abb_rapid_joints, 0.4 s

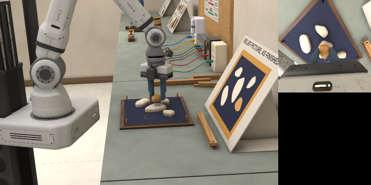R joints -20 15 129 1 36 -56, 425 132 61, 0 1 -100, 97 -25 0, 36. Torso joints 411. Camera 816 -1291 533, -29 91 -30, 95 29 -5
MoveAbsJ [-19.7,14.6,128.9,0.7,36.3,-56.4], vmax, fine, tool0;
g_MoveTo 35.7;
Set_torso [411.2];

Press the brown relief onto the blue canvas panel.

MoveAbsJ [-11.8,13.2,132.7,0.0,34.1,-79.0], vmax, fine, tool0;
g_MoveTo 33.0;
